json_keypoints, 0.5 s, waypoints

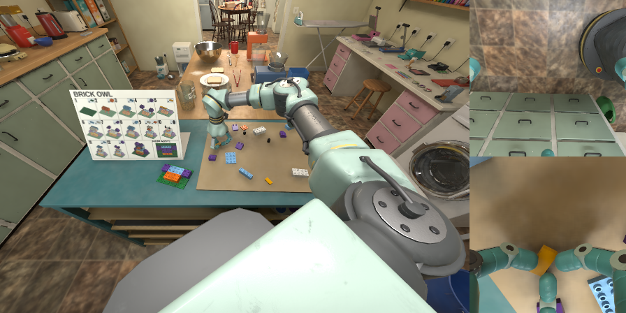R 587 -260 878, 0 0 -100, -100 -9 0, 18, tips 0 -19 132, 15 8 132, -13 8 132. L 359 429 1095, 0 0 -100, 0 -100 0, 142, tips 0 82 147, 71 -41 147, -71 -41 147. Base. Head -32 50. Camera 91 -39 1438, 54 -34 -77, -53 -85 0
{"right": {"points": [587.5, -259.7, 998.4, 606.3, -258.0, 878.3, 568.1, -261.6, 878.4], "thumb": [0.0, -19.2, 132.2], "index": [14.6, 8.3, 132.0], "middle": [-13.3, 8.0, 132.3]}, "left": {"points": [359.1, 429.0, 1214.8, 358.8, 347.8, 1094.9, 358.8, 509.9, 1094.6], "thumb": [0.0, 82.0, 146.6], "index": [71.1, -41.1, 146.5], "middle": [-71.1, -41.0, 146.5]}, "base": [0.0, 0.0, 0.000], "head": [-0.557, 0.873]}

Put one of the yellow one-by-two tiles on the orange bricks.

{"right": {"points": [587.0, -260.1, 1006.4, 597.7, -259.1, 886.4, 575.6, -261.2, 886.5], "thumb": [0.0, -16.0, 131.0], "index": [12.6, 6.7, 130.6], "middle": [-10.4, 6.3, 129.9]}, "left": {"points": [359.0, 429.2, 1214.8, 358.7, 347.9, 1094.9, 358.6, 510.0, 1094.7]}, "base": [0.0, 0.1, 0.000], "head": [-0.556, 0.873]}
